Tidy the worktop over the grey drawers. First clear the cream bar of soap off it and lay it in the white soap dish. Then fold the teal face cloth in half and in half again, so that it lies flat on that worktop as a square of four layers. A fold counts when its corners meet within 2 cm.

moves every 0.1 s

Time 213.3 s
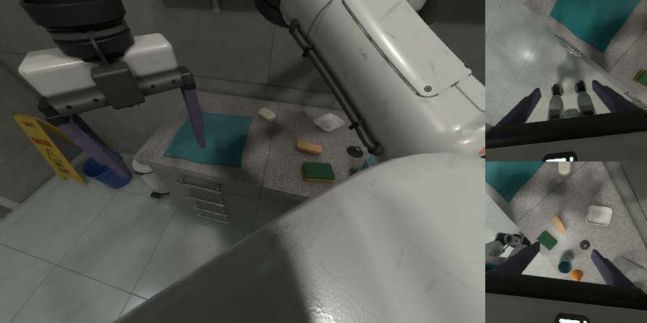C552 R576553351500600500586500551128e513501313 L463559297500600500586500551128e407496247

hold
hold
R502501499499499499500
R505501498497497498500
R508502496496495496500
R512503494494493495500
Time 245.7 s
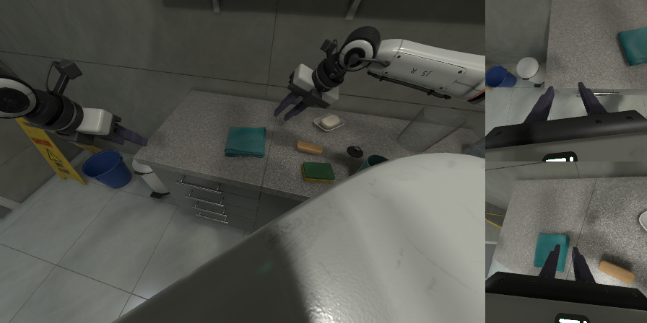C552 R532587368463585537590542492030e618535300 L417587336505587550599500490060e384522234

done
